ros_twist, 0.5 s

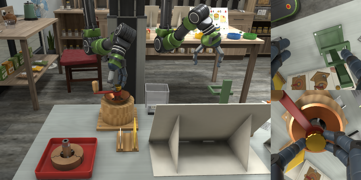R 459 -56 922, 0 1 -100, -81 58 1, 27, tips 0 -24 145, 12 21 146, -12 20 146. L 364 381 999, 0 -1 -100, 40 92 -1, 92, tips 0 55 146, 12 -54 147, -12 -54 147. Base. Camera 1419 -36 1356, -90 6 -43, 6 100 1

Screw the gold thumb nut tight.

right_twist: {linear: {x: 0.000, y: 0.001, z: -0.002}, angular: {x: -0.01, y: 0.00, z: -0.61}}
right_gripper: {position: 0.012}
right_thumb: {thumb_x: 0.000, thumb_y: 0.008, thumb_z: -0.004}
right_index: {index_x: 0.000, index_y: -0.006, index_z: -0.002}
right_middle: {middle_x: 0.000, middle_y: -0.006, middle_z: -0.002}
left_twist: {linear: {x: 0.000, y: 0.000, z: 0.000}, angular: {x: 0.00, y: 0.00, z: 0.00}}
left_gripper: {position: 0.092}
left_thumb: {thumb_x: 0.000, thumb_y: 0.000, thumb_z: 0.000}
left_index: {index_x: 0.000, index_y: 0.000, index_z: 0.000}
left_middle: {middle_x: 0.000, middle_y: 0.000, middle_z: 0.000}
cmd_vel: {linear: {x: 0.000, y: 0.000}, angular: {z: 0.000}}
